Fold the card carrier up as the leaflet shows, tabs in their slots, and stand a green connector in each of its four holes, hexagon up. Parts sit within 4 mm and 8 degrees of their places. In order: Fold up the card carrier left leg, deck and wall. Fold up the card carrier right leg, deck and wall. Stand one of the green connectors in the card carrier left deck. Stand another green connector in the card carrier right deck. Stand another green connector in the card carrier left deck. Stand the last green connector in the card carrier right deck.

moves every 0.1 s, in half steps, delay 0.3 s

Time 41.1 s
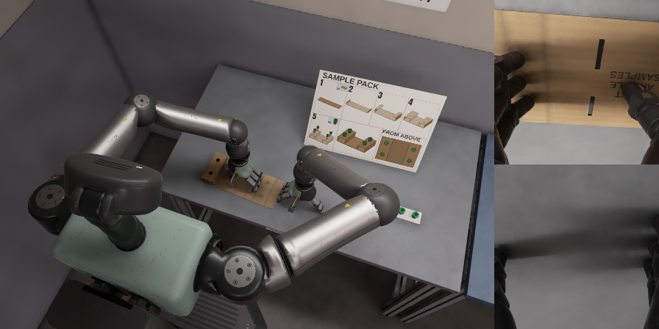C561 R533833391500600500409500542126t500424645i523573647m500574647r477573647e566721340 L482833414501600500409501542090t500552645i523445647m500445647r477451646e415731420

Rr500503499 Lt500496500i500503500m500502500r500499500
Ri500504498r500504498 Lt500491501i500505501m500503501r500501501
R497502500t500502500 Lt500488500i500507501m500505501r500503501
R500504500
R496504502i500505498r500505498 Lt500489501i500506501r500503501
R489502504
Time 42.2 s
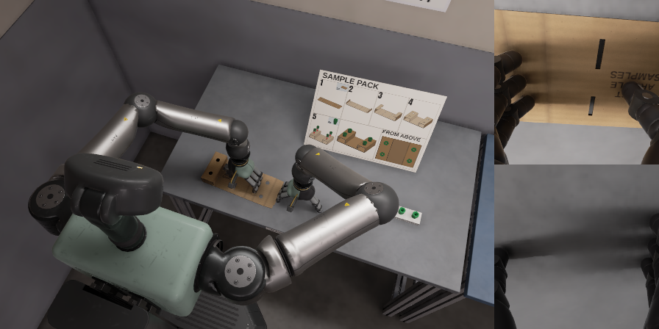C561 R532833392500600500409500541126t500425645i523571648m500574647r477571648e566721341 L482833414501600500409501542089t500552645i523444647m500445647r477452646e415731420

R489484504t500501500i500509496r500509496
R488478506t500499500i500510496r500510496 Lt500493500
R485474506i500511496m500502499r500511496 Lt500494500r500501500
R484470508r500512496 Lt500495500m500503500
R481468508i500512495r500513495 Lt500496500i500501500r500499500
R486470505i500500499r500500499 Lt500497501
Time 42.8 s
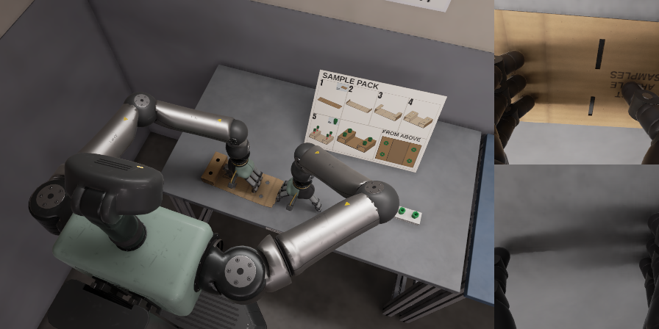C561 R532830392501600500409501541126t500425645i523570648m500573647r477570648e566719341 L482833414501600500409501542089t500552645i523447646m500445647r477452646e414731420

R486474505i500495502m500499500r500494502 Lt500499501i500500501m500502501r500499501
R485476506i500494503e492480511 Lr500499501
R484478508i500496502r500496502e489482514 Lt500500501
R481478508e494488511 Lm500501500
R484480508 L496520499r500498500
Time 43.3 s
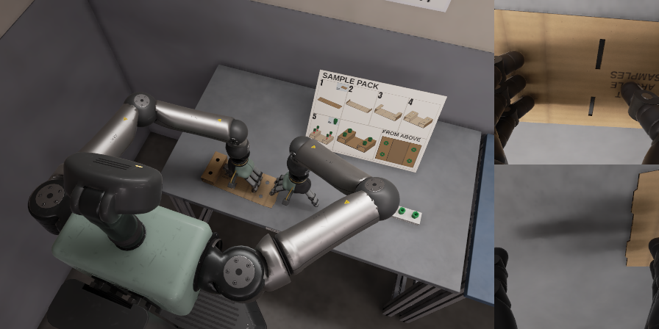C561 R528823394500600500409500541126t500424645i523577645m500574646r477577645e565715342 L482833414501600500409501542088t500552644i523447646m500445646r477452646e415732420

R503490500 L497518498498500493500t500501500i500499500r500497500
R520502490t500502500i500498500m500498500r500498500 L500514497492500484500t500502500i500499500r500496500
R527512488i500499500m500499500r500499500 L500512497489500479500t500505500i500497499m500497500r500493500
R524522488t500507502i500496501m500496501r500496501 L501508496488500476500t500501501i500501500m500501500r500497500
R518532489t500501500i500499500m500499500r500499500 L501508496488500476500t500502502i500497500m500497500r500495500
